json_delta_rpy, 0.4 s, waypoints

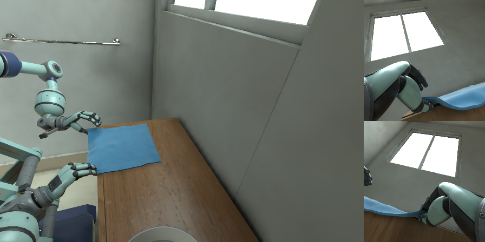R 400 -95 13, 81 44 -39, 43 0 90, 0, tips 15 37 125, 21 48 125, 4 48 125, -13 47 122. L 415 133 33, 81 -43 -39, -44 -1 -90, 34, tips 15 -20 125, 21 -70 126, 4 -69 125, -12 -68 121. Camera 473 -627 548, 37 76 -53, 92 -37 11

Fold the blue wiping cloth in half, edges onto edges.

{"right": {"position": {"x": 0.0, "y": 0.1, "z": 0.0}, "thumb": {"thumb_x": 5.7, "thumb_y": 39.5, "thumb_z": -21.4}, "index": {"index_x": -2.9, "index_y": -24.0, "index_z": -13.0}, "middle": {"middle_x": 0.3, "middle_y": -12.3, "middle_z": -7.0}, "ring": {"ring_x": 0.0, "ring_y": -0.2, "ring_z": -0.1}}, "left": {"position": {"x": -2.9, "y": -0.2, "z": -4.9}, "grip": 0.18, "thumb": {"thumb_x": 0.1, "thumb_y": -8.9, "thumb_z": 0.0}, "index": {"index_x": 0.0, "index_y": 11.0, "index_z": 0.1}, "middle": {"middle_x": 0.0, "middle_y": 8.1, "middle_z": 0.0}, "ring": {"ring_x": 0.0, "ring_y": 8.1, "ring_z": 0.0}}}
